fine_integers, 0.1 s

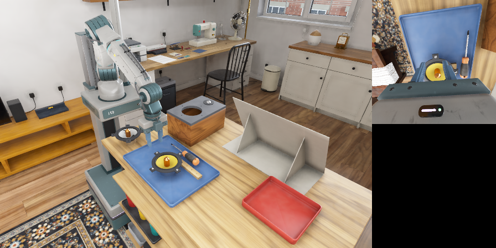R 614 -43 131, -1 1 -100, 2 100 1, 44. Base. Camera 1314 -454 718, -65 54 -53, 64 77 0
61437,-4303,13063,-264,-31329,-84,4408,0,0,0

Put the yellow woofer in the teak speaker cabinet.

65179,-3974,12684,-179,-31400,18,4408,-2,0,2
